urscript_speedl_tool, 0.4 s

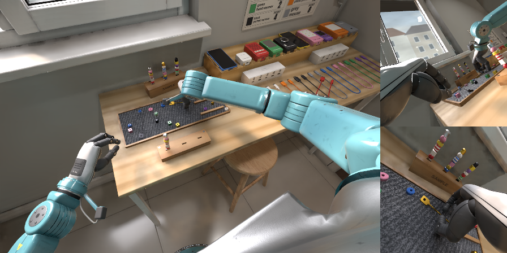R -21 518 507, -2 100 9, -16 -9 98, 4, tips 18 34 106, 18 61 108, 6 43 74. L -223 468 280, 32 59 74, 0 79 -62, 2, tips 15 -38 124, 21 -55 125, 4 -56 125. Base. Camera 523, 0 80 60, 100 0 0

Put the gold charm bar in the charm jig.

speedl(in_tool([0.000, 0.000, 0.010, 0.00, 0.00, 0.00]), a=5) # right
rq_move(246) # right
set_thumb([0.000, 0.000, 0.000]) # right
set_index([0.000, -0.003, 0.002]) # right
set_middle([0.000, 0.000, 0.000]) # right
speedl(in_tool([0.000, 0.000, 0.000, 0.00, 0.00, 0.00]), a=5) # left
rq_move(249) # left
set_thumb([0.000, 0.000, 0.000]) # left
set_index([0.000, 0.000, 0.000]) # left
set_middle([0.000, 0.000, 0.000]) # left
set_base([0.000, 0.000, 0.000])
